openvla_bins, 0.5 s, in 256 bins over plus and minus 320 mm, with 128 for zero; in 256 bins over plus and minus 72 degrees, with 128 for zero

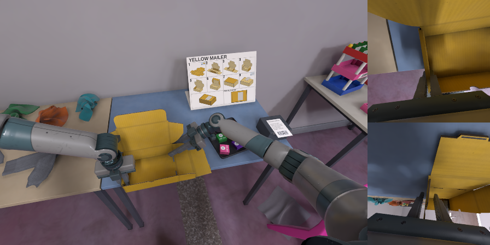R -61 132 837, -83 51 24, 20 66 -72, 32. L -242 253 734, 0 68 73, 98 -16 15, 9. Base. Camera 1514, 0 -69 -73

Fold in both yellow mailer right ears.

150 128 132 135 127 129 64 128 128 128 128 128 128 0 128 128 128
